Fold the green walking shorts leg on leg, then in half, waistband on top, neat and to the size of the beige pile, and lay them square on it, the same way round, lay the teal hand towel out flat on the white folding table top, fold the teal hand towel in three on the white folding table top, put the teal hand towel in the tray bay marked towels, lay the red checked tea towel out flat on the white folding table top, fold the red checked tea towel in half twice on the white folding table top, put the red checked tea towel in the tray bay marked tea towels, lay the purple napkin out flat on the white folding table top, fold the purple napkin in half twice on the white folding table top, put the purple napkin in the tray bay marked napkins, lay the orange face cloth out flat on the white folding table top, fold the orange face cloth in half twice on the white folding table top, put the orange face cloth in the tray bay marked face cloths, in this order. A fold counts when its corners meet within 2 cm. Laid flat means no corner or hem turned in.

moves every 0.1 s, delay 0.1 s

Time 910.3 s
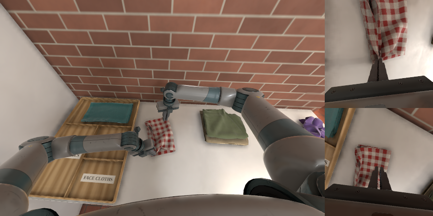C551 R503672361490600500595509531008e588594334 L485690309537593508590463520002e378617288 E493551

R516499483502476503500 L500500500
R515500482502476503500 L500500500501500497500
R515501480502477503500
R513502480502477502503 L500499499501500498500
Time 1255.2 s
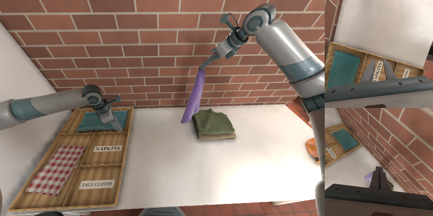C546 R549573395464581547573492568002e626562313 L435646350516599507546499411030e353572298 E502545

hold
hold
hold
hold
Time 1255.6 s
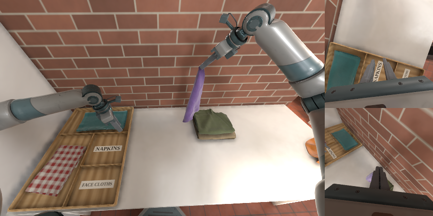C546 R549573395464581547573492568002e626562313 L435646350516599507546499411030e353572298 E502545

hold
hold
hold
hold
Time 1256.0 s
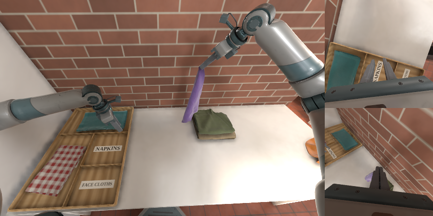C546 R549573395464581547573492568002e626562313 L435646350516599507546499411030e353572298 E502545

hold
hold
hold
hold
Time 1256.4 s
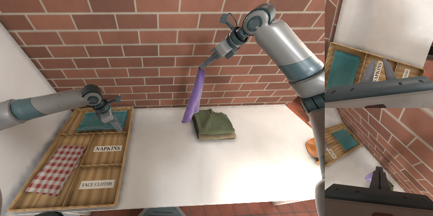C546 R549573395464581547573492568002e626562313 L435646350516599507546499411030e353572298 E502545

hold
hold
hold
hold
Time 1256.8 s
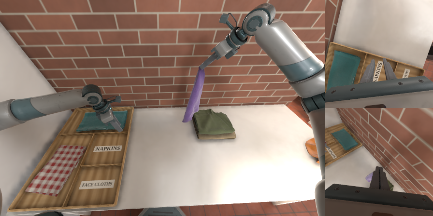C546 R549573395464581547573492568002e626562313 L435646350516599507546499411030e353572298 E502545

hold
R493505494500501499500
R485513489499502498500
R475522482498503497500e490506507
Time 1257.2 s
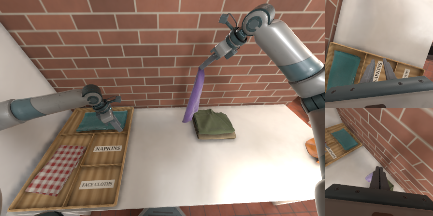C546 R547574394465581547573492568002e625563314 L435645350516599507546499411030e353572298 E502545

R468529477498504496500e487508509
R465536473497503494500e486510510
R464541470497502493500
R465543470497502493500
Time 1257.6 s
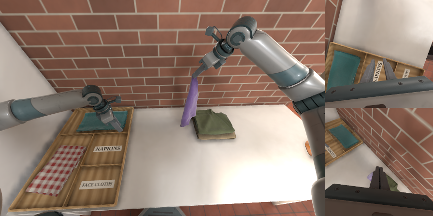C546 R538583388471584546575490566002e623565315 L435646349516599507546499411030e354572298 E502545

R467543470497502493500
R468543471497502493500
R469543470497501492500
R469544469497501492500
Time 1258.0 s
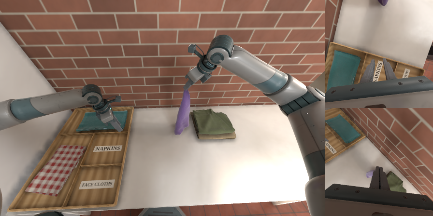C546 R527598378479588544575486564002e614570320 L435645350516599507546499411030e354572298 E502545

R468545466497501492500
R469545465497502492500
R469543465497502492500
R470543466496501493500
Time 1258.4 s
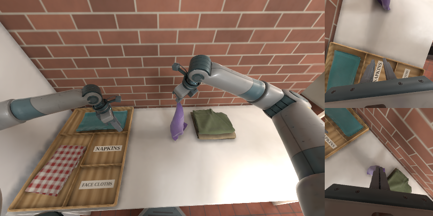C546 R518611369487590541575482564002e607575323 L435645350516599507546499411030e354572298 E502545

R470543467496500493500
R472544468495499493500e465520509
R473544468495499493500e468509510
R474544468495499494500e468507509
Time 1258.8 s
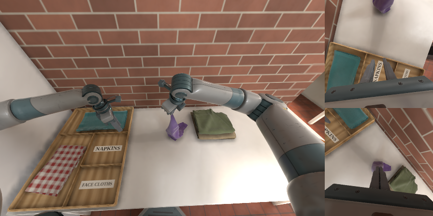C546 R509625359494593537574479564002e596582327 L435645350516599507546499411030e354572298 E502545

R474543469495499494500e466511507
R473543468495499494500e463516505
R471543468495499494500e460510507
R469544466496500494500e457510506
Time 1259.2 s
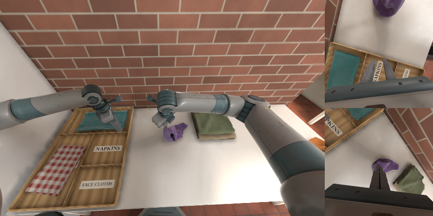C546 R499641349501595531571477566002e582586330 L435646350516598507546499411030e354572298 E502545

R468544465496500494500e454515504
R469543465496499494500
R470542466495499494500
R472540466496499495500
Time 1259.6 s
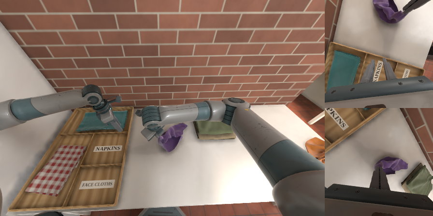C546 R490653339507596528570475568002e571590331 L435646350516598507546499411030e354572298 E502545

R472540465496499495500
R473540465497499496500
R474541464497499496500
R473542464496499496500
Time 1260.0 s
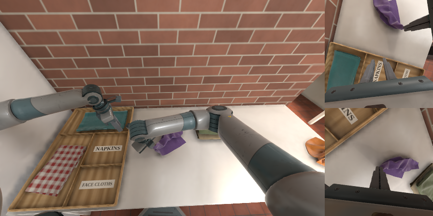C546 R481666329512596523568475569002e558598328 L435645350516598507546499411030e354572298 E502545

R471542463496499496500
R469540463497499496500
R467538463499499496500e454522479
R466535463501499496500
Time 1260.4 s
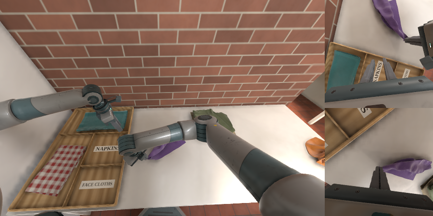C546 R471681317517597520566474571002e542610321 L435645350516598507546499411030e354572298 E502545

R466531463502499497500
R470525466503500498500
R475518472
R485511481502500499500
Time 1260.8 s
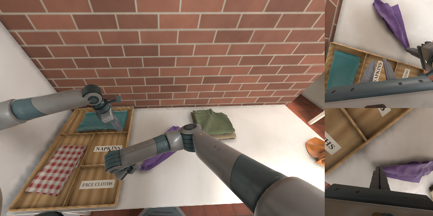C546 R462689307520595522564470571002e531614315 L435646350516598507546499411030e355572298 E502545

hold
hold
R500500498
R500499499
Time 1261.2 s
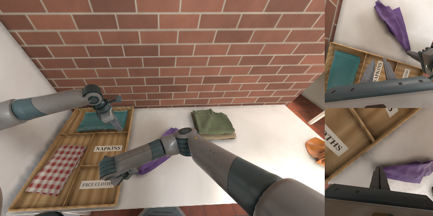C546 R459692304521595523564469570002e525616312 L436646350516598507546499411030e355572299 E502545

hold
hold
R499501497502500499500
R498503496503500498500
R498503496
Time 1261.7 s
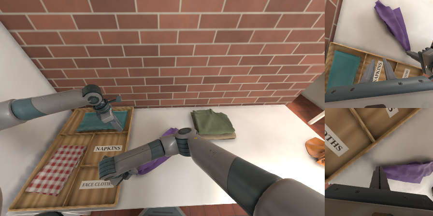C546 R458692304521595523564469570002e525616312 L436646350516598507546499411030e355572299 E502545

R498501497
hold
hold
hold
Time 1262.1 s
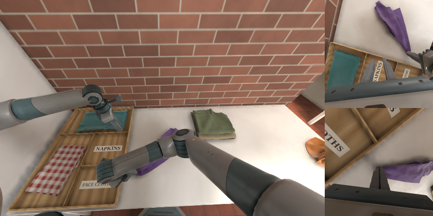C546 R458693303523594525564466569002e523617310 L436646350516598507546499411030e355572299 E502545

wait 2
R498498496500500500515
R495497492500500500530
R493494490496500503500
R493489490492500507500
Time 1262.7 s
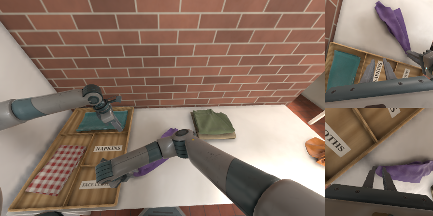C546 R457692302523594525564466569032e522617310 L436646350516598507546499411030e355572299 E502545

R500480498489500510500
R507471506488500512500
R514467515489500511500e542487524
R517468518491500509500
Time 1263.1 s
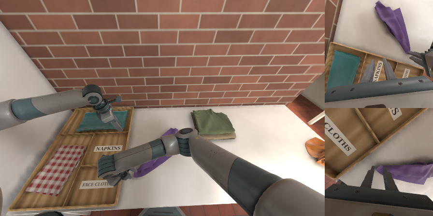C546 R457686302513598514566481572032e532616315 L436646350516598507546499411030e355572299 E502545

R514477513
R508487507
hold
hold
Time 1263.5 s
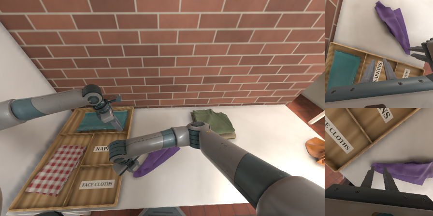C546 R460679306507599508567490573032e538613318 L435646350516598507546499411030e354572298 E502545

hold
hold
hold
hold
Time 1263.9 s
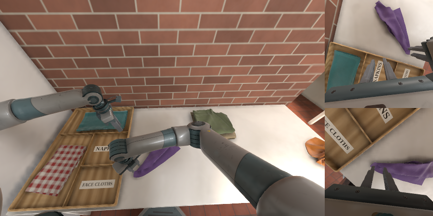C546 R460679306507599508567490573032e538613318 L435646350516598507546499411030e354572298 E502545

R502499499
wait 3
R511497505499496500500
R522495512498491501500
R537491520497485502500
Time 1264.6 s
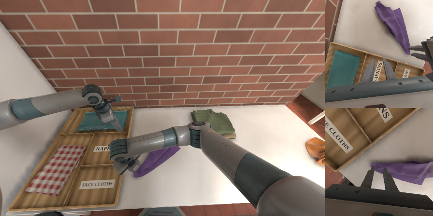C546 R461679306507599508567490574032e539613319 L435646350516598507546499411030e354572298 E502545

R548489526497481502504
R553489529496479502500
R555489530496477502497
R555490531496477502500
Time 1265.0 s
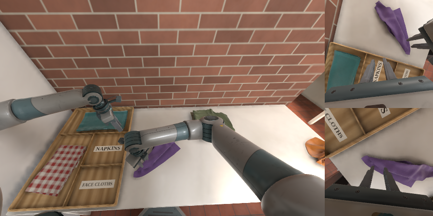C546 R473677314504600506552493585036e555608324 L435646350516598507546499411030e354572298 E502545

R555491530496477502500
R549492527496480502500
R540494522497484501500e542479502
R526495514498490501500e526485502
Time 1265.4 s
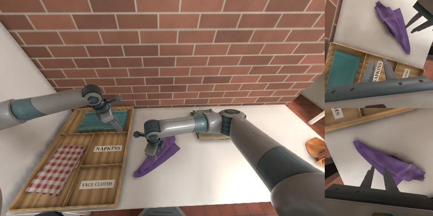C546 R490674323501600502530498595033e574601326 L435646350516598507546499411030e354572298 E502545

hold
hold
hold
hold
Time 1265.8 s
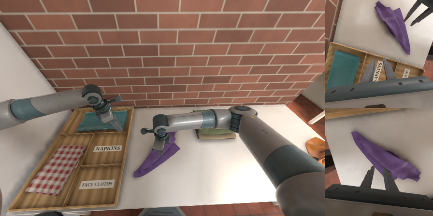C546 R496673327500600500522500598033e580597327 L435645350516598507546499411030e354572298 E502545

hold
B499500501
B496494509
B489483525
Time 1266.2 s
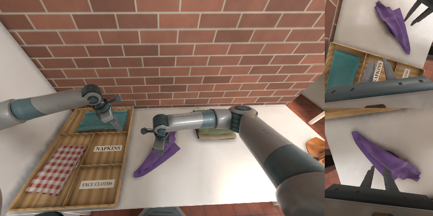C546 R496673327500600500522500598033e581597326 L435645349516598507546499411030e354572298 E502545

B482470542
B477459555
R504498496 B473453563
B472451567
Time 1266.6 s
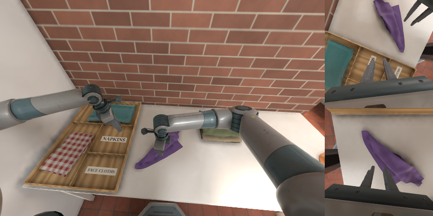C546 R497673327500600500522500598033e582597326 L436645349516598507546499411030e355571298 E502545

B473453564
B477458557
B481468545
B488480529
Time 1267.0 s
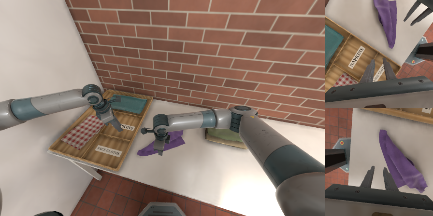C546 R496673328500600500522500598033e580597327 L435645350516598507546499411030e353572303 E502545

B495492512
hold
hold
hold
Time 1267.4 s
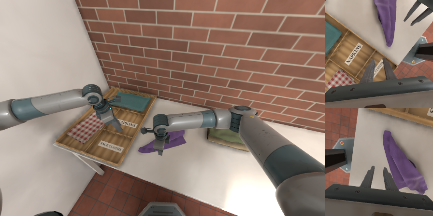C546 R496673327500600500522500598033e581597326 L435646350516598507546499411030e354572298 E502545

hold
hold
hold
hold
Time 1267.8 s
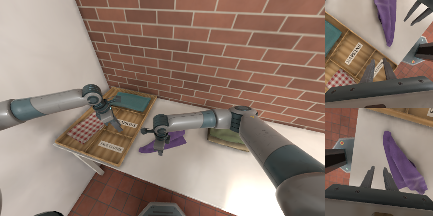C546 R496673327500600500522500598033e581597327 L435645350516598507546499411030e354572298 E502545

hold
hold
hold
hold
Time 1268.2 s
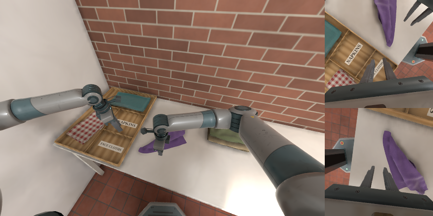C546 R496673327500600500522500598033e581597326 L435645350516598507546499411030e354572298 E502545

R511499506500496500500 L504501499500504501500
R522500514500492500500 L506504500500509503500
R535501525501487500500 L509508500501515505500
R545502531501483500500 L512511500501519506500
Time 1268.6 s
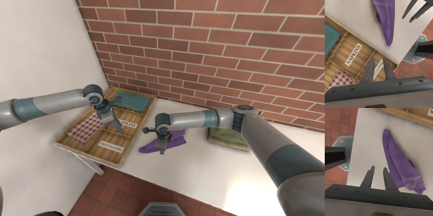C546 R500673330500600500517500599033e583596327 L436646350515599506541499409030e355572299 E502545

R550502533501480500500 L515515498501522506500
R550502530501479500500 L517520496501523507500
R547503527501479500500 L518526495501524507500
R543503525501479500500 L519529495501524507500
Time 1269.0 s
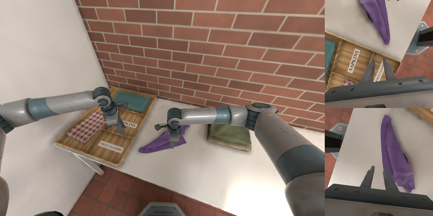C546 R516674341500600501493499600033e597590324 L441653349508600504515503401030e361575306 E502545

R538503524501479500500 L522532494501524507500
R533504522501479500500 L525534493501523507500
R529507520501484500500 L529538489501519505500
R526511517 L531542484500514503500e531524518
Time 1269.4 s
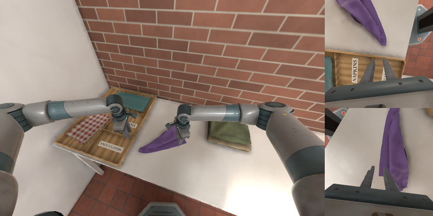C546 R525675347500600501473499596033e604587322 L447662348503600503493503400030e367579311 E502545

R523519515e509503494 L532549478500510502500
R520525512e505507494 L532553475499508501500
R515526510 L529549475
R511523507 L524540477500504500500
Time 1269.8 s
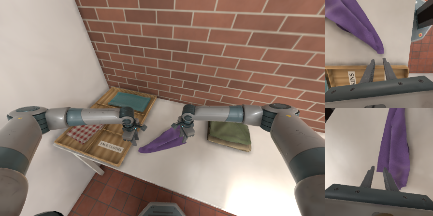C546 R532682352500600501468499595033e607588320 L456677342500600502481502402030e376587315 E502545

R506516504 L516525484500503500500
L508513490
hold
L501501498
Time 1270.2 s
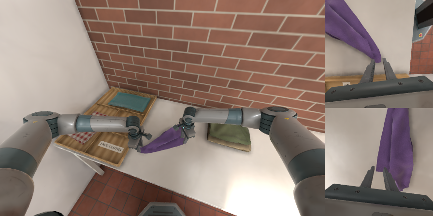C546 R534687354500600501468499595033e607590319 L461686337500600502478502402030e382595316 E502545

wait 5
L499498499
hold
hold
hold
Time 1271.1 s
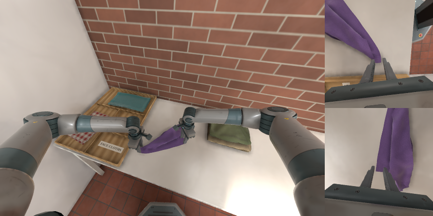C546 R534687354500600502468498595033e607590319 L461686337500600502478502402030e382595316 E502545

R505504500 L502506498500501500500
R508511501 L503513497500502500500
R509521502 L503522496500503500500
R507527502 L503528496
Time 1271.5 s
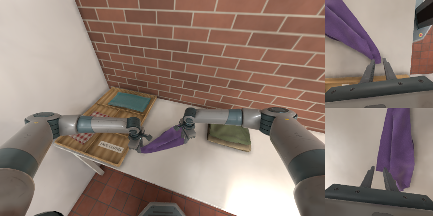C546 R536690354500600502468498595033e607592318 L462689337500600502476502403030e383597316 E502545

R504528502 L501528497
R501523501 L500524498
R500515499 L499515499
R500507499
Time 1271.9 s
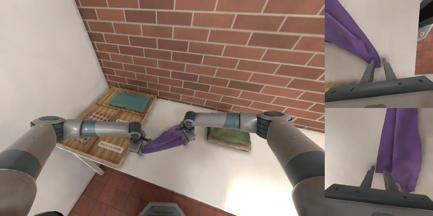C546 R537698355500600502468498595033e606596317 L462698336500600502475502403030e384601315 E502545

hold
hold
hold
R501504498499500500495 L499502500500500500496
hold
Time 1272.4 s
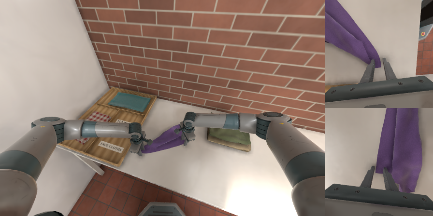C546 R537698356499600502468498595033e606596317 L462698337501600502475502403030e384601315 E502545

R500504498 L500502499
hold
hold
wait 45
R501504497499500500494 L499502499499500500495
